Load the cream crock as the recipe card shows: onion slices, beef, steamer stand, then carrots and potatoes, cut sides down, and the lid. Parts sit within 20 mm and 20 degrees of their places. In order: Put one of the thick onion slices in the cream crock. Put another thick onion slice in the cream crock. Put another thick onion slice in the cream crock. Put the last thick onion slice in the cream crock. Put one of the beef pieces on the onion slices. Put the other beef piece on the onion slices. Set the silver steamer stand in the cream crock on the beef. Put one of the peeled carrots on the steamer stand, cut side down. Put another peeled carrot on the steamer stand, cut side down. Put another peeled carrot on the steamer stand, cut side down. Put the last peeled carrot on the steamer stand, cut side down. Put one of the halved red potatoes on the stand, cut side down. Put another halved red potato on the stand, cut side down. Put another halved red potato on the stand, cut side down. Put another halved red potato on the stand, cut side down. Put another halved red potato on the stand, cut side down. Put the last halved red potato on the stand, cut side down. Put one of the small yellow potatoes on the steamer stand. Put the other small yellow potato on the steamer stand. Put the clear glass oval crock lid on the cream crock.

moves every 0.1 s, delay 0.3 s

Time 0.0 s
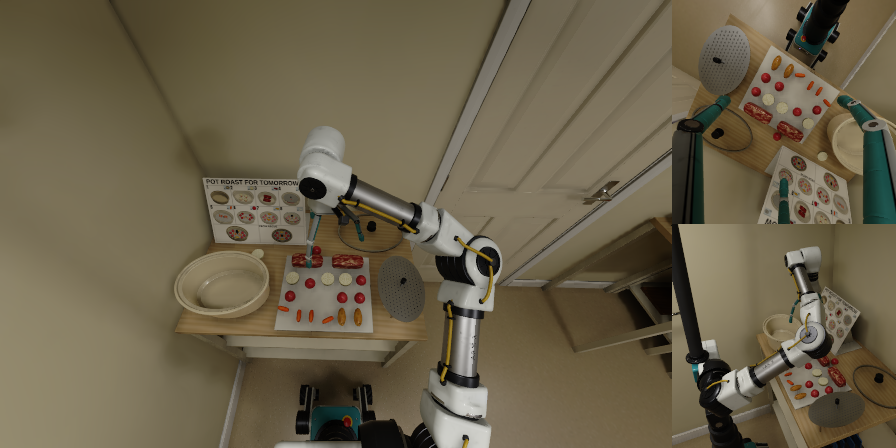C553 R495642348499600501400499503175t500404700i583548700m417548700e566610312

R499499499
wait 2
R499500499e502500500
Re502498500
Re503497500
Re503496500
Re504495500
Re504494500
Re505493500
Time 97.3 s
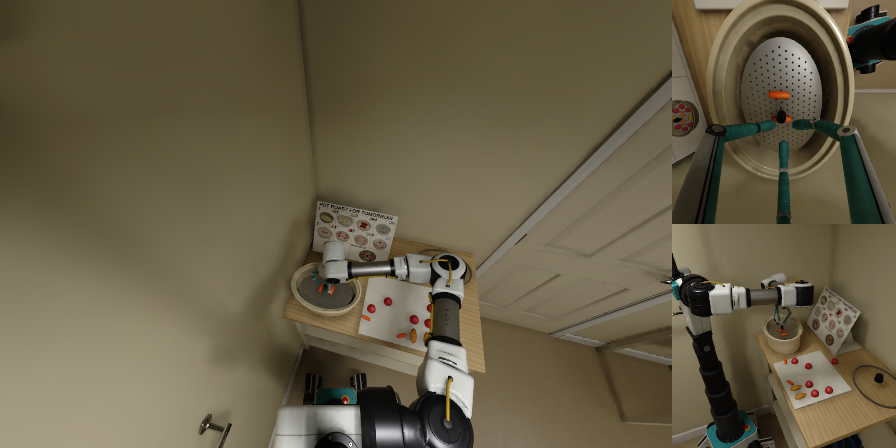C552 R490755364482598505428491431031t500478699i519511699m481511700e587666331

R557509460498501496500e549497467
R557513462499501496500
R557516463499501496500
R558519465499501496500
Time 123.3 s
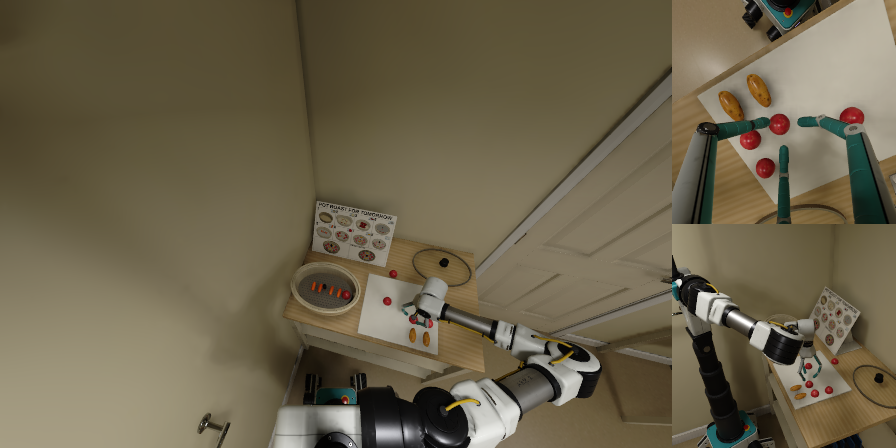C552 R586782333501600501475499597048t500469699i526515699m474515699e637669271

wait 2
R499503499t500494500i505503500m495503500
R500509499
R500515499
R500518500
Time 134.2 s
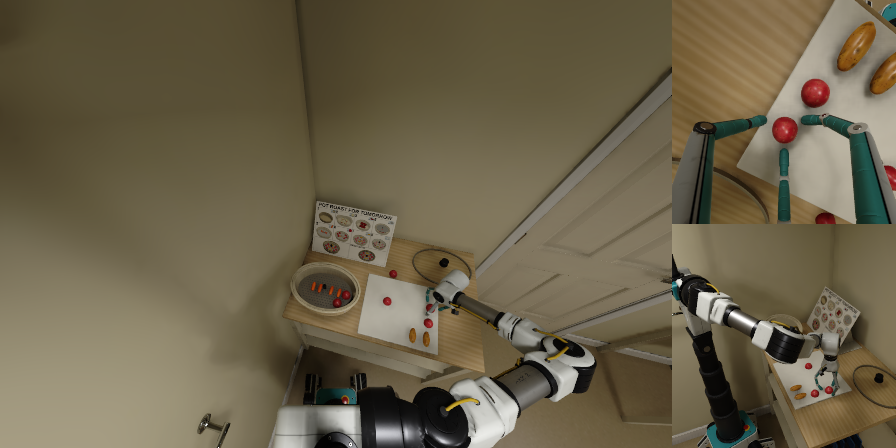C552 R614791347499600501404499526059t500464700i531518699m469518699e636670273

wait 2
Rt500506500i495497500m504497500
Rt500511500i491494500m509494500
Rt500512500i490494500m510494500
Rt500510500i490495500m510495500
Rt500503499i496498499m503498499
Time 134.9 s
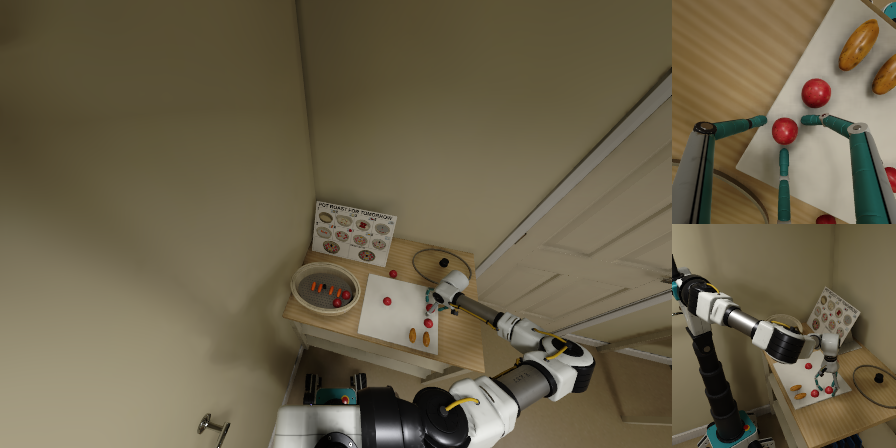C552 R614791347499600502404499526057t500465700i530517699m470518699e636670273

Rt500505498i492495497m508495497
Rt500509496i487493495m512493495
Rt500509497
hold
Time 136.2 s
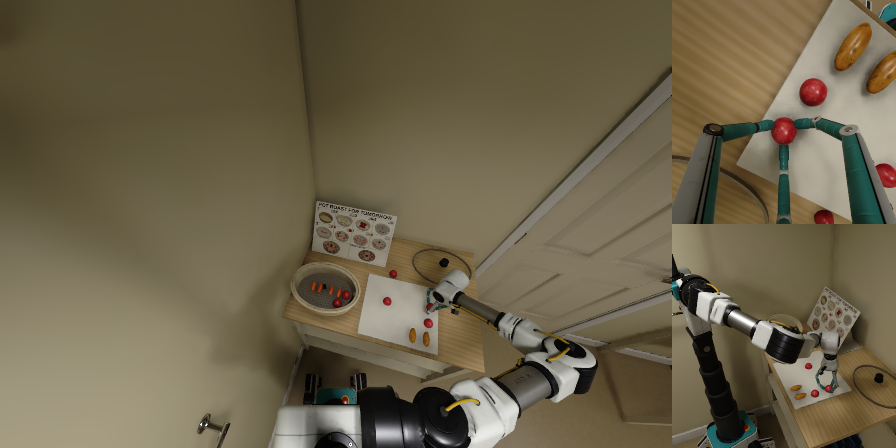C552 R613788347499600502404499526035t500477698i521512699m479512699e636670273

R456472508501477499500
R457475509501475498500
R457479508501475498500
R455480508501475498500
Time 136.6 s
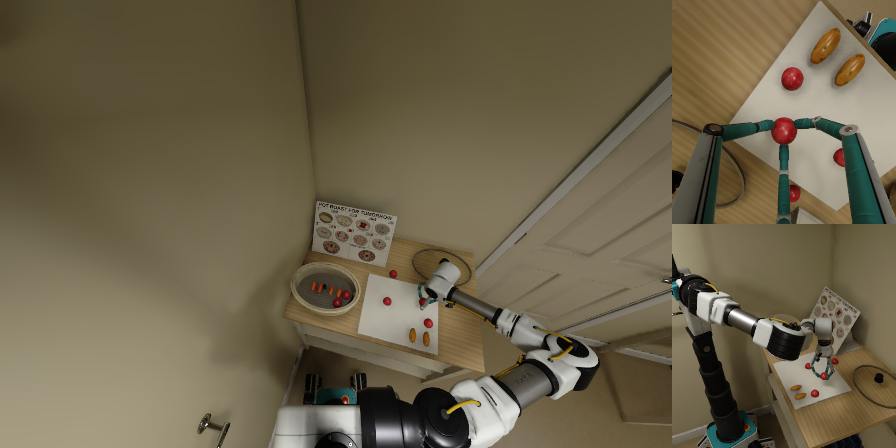C552 R599775351500600504400500506035t500477698i521512699m479512699e635667276

R454481507501475499500
R454481507501475498500
R454482507501475498500
R454482508501475498500
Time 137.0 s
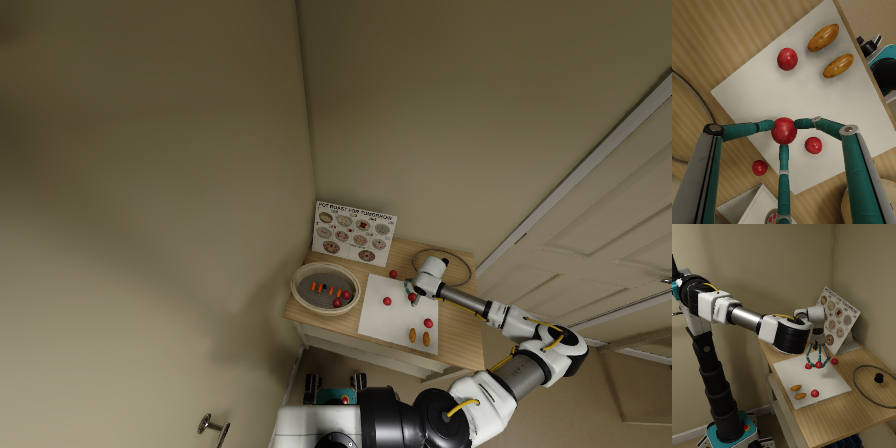C552 R587770354501600505402502481035t500477698i521512699m479512699e633667281

R454483509501475498500t500505499i492496497m509493497e484496529
R454484510501475497500
R454485509501475497500
R453486508501475497500i493497498
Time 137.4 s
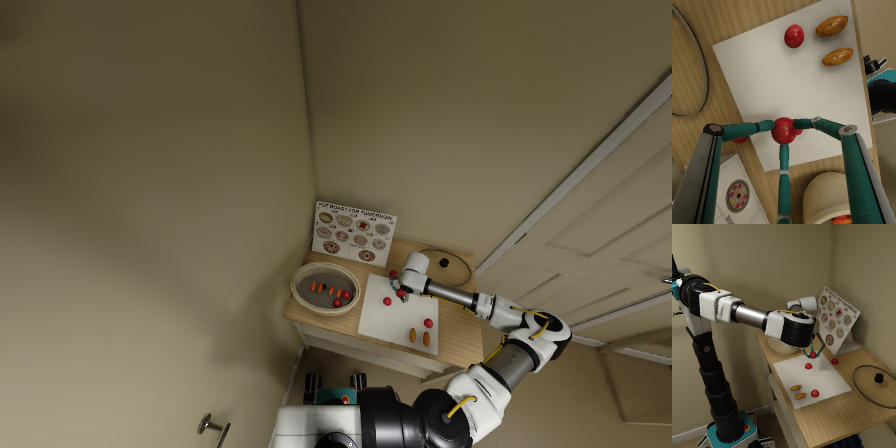C552 R570763358502600506413505450034t500477698i520511699m479512699e628668292

R452487508501475497500t500504499i495498499m508496498
R452489508501475497500
R452491509500475497500m508495498
R452493509500475497500
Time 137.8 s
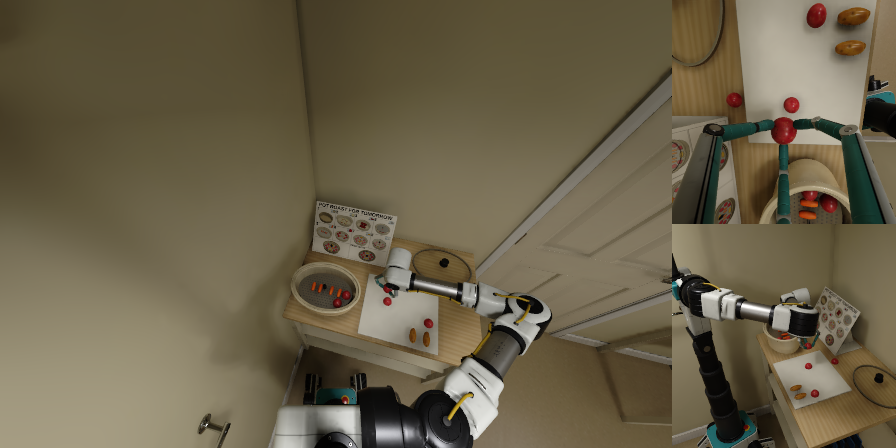C552 R555759363503600508431508428034t500477699i520511698m478512699e621667303

R453494510500475496500
R453495510501475496500e468496529
R453496509501475496500
R453498509501475496500
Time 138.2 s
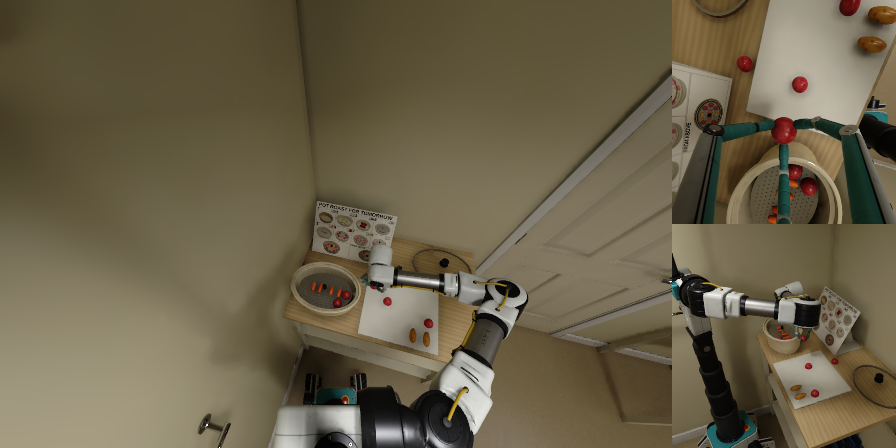C552 R542757366504599509452510413034t500477699i520511699m478512699e613667312

R452502509500475496500
R452508509500476496500
R451519508500478497500
R453530507500481497500
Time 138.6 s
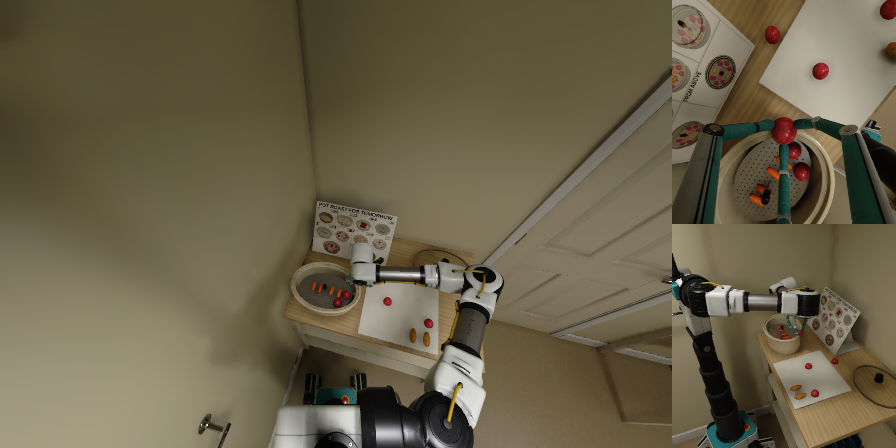C552 R526756371506599511479512403034t500477699i520511699m479512699e602666322

R464538506
R477539503501494499500
R489533501501498500500t500505499i493497498m509493497
R495524499t500504499i495497498m508494497
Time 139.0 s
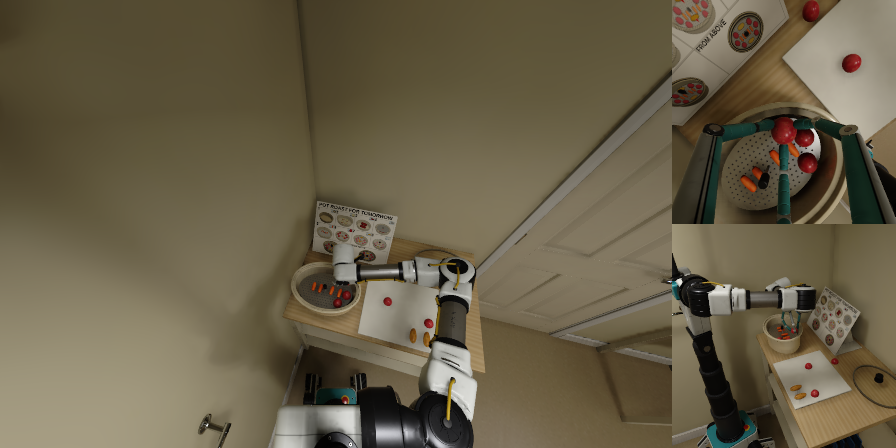C552 R509764375508599512506512401034t500477699i520511699m479512699e584671331

R498513499
Ri496498499
R499501499
hold
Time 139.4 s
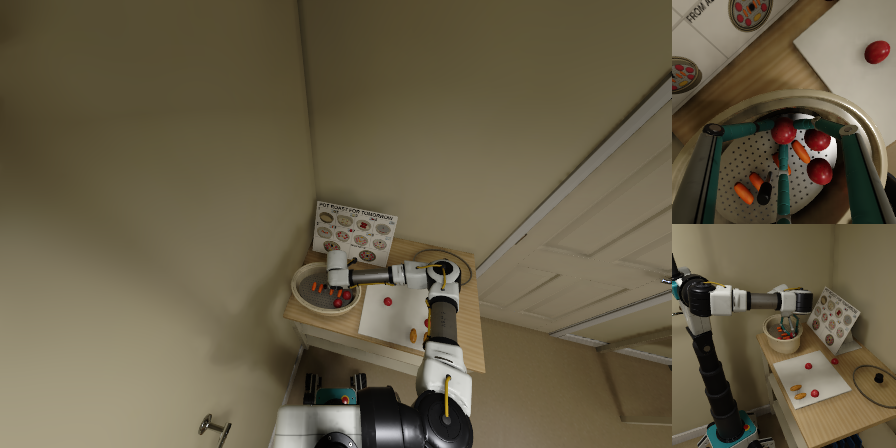C552 R507773375508599513508512401034t500477699i520511698m478511699e581675332

hold
Rt500502500i498499500m504497499
R500500499t500501500i499500500m500500501
Rt500499500i501501500m499501500
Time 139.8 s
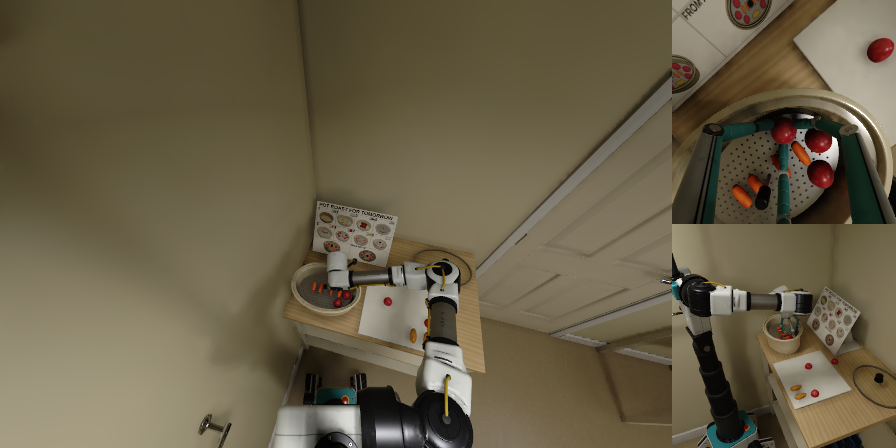C552 R507774375507599513508512401034t500476699i520511698m479511698e581677331

R500498499t500499500i501501500m499501500
R499489499t500497500i502501500m498501500e502491501
R500479499t500497500i503502500m497501500
R502464500t500496500i504503500m497502500
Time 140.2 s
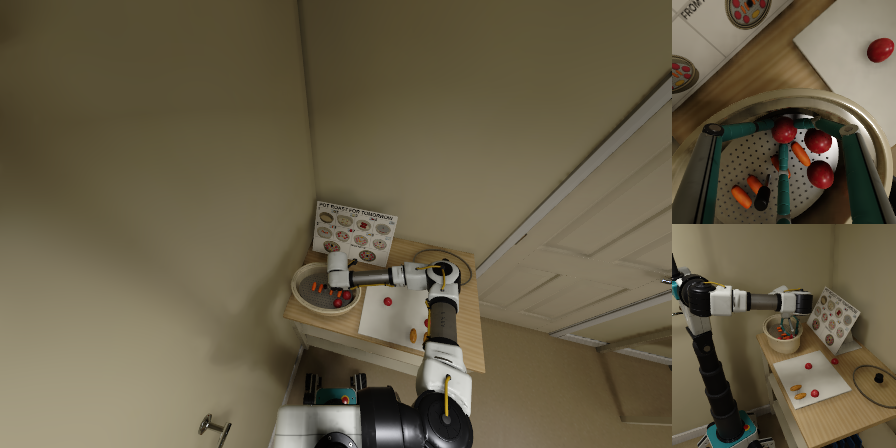C552 R507775375507599513508512401036t500475699i521511699m478512699e581677331

R507454501499501500500
R522453507499503501500t500498501i502502501m499502501
R537462513498505502500
R553477519497507502500t500499500
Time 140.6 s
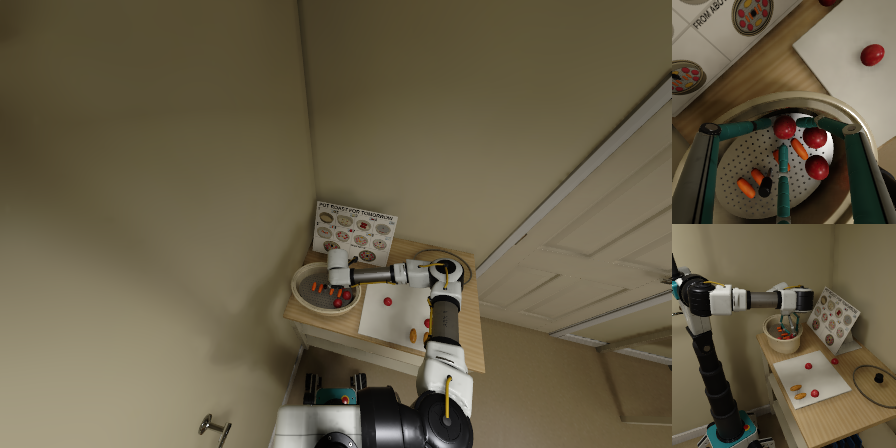C552 R508765375507599513507513401046t500471699i525514699m474514699e583671332

R562490521497508503500
R567503523496509503500
R568511523497509503500e534500478
R567517523497509503500
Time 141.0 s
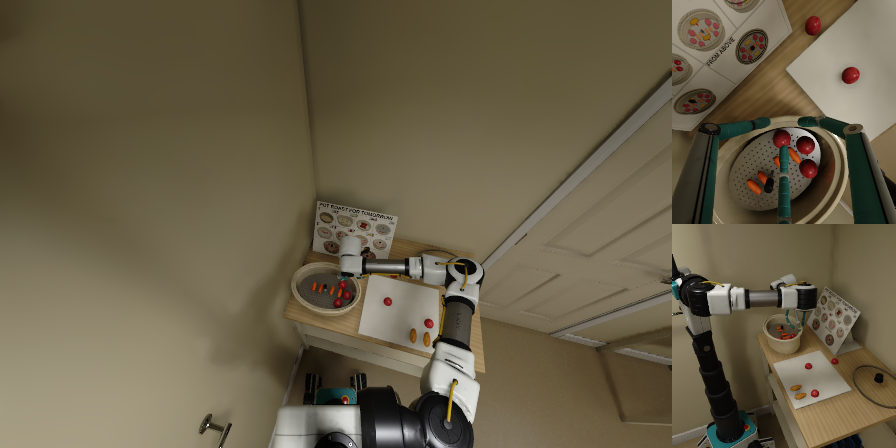C552 R523756381505599510500510401048t500469699i526515700m474515700e595665327

R566520522497509502500
R564524521497510502500
R562526521497509502500
R560532519497509502500
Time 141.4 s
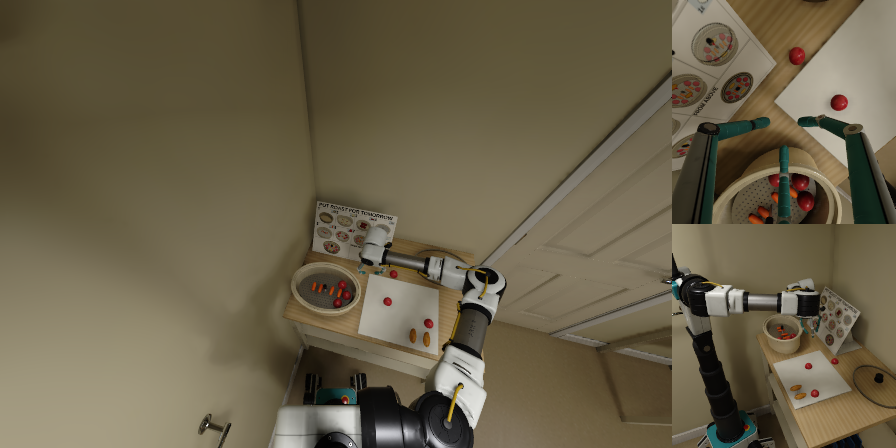C552 R542760387503600506491506401048t500469699i526515700m474515700e603666321

R557536519497509502500
R549541515498508502500e498517499
R538541513499506502500
R525536507499504501500
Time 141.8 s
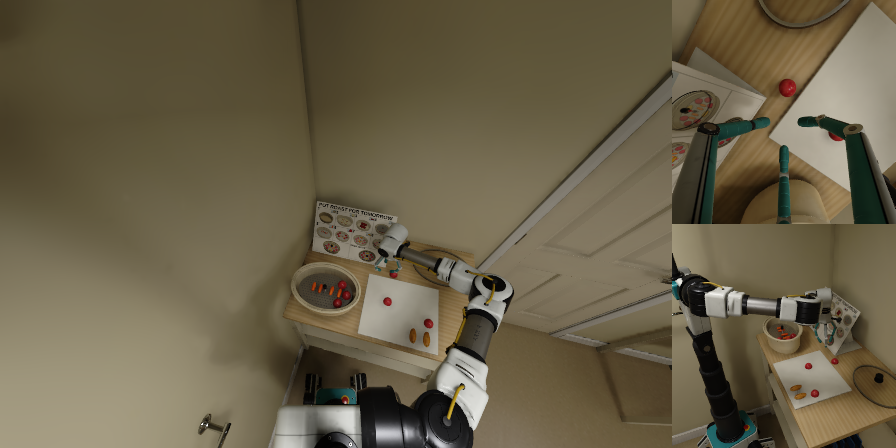C552 R563770394500600502480502402048t500469699i526515700m474515700e608669316

R514527504500502500500
R505516501
hold
hold
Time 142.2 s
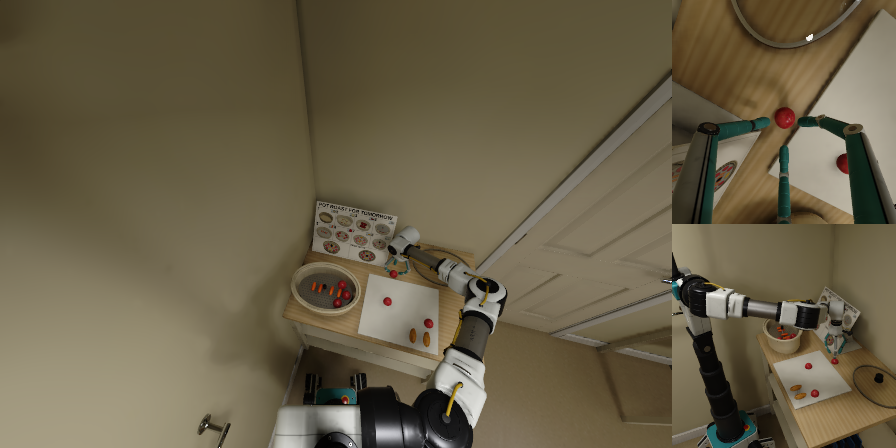C553 R576785397498600499473498404048t500469699i526515700m474515700e606676316

R499499498
hold
hold
hold
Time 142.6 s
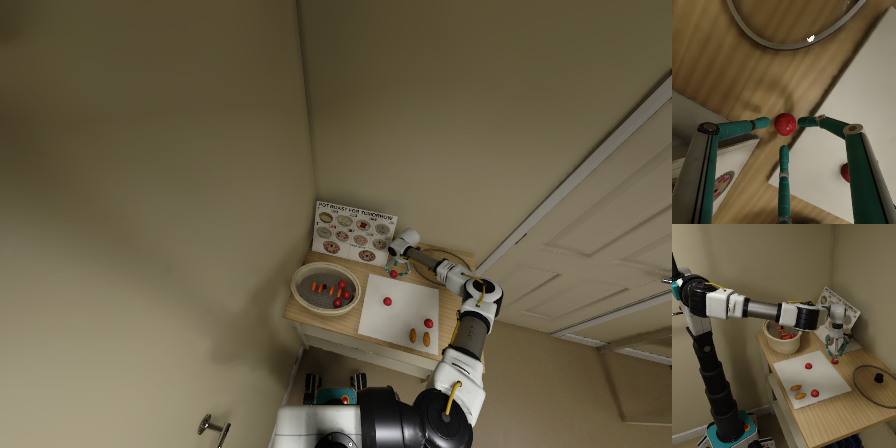C552 R577787398498600499473499404048t500469699i526515700m474515700e605677316

R499503498t500497500i503501500m497501500
R499508498t500494500i505503500m495503500
R499514498
R500516498t500498500
R500515498
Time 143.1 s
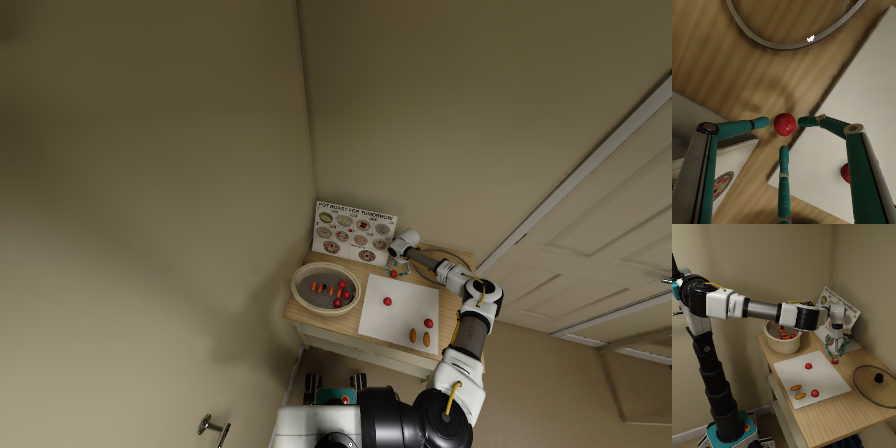C552 R577788398498600499473499404054t500466699i529517700m471517700e605677316

R499511498
R498506498
hold
hold
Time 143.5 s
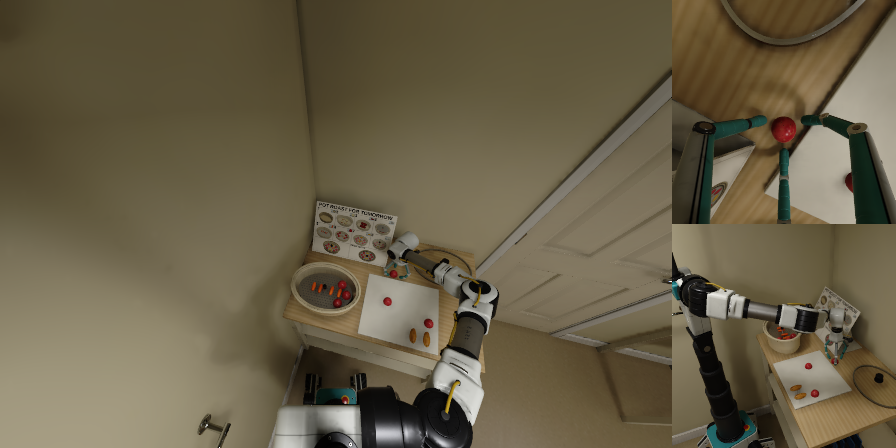C553 R577793397498600499473499404059t500464699i531518700m469518700e604680317

hold
Rt500502500i497498500m503498500
Rt500508500i493496500m507496500
Rt500512500i489494500m511494500
R499498499t500512500i489494500m511494500
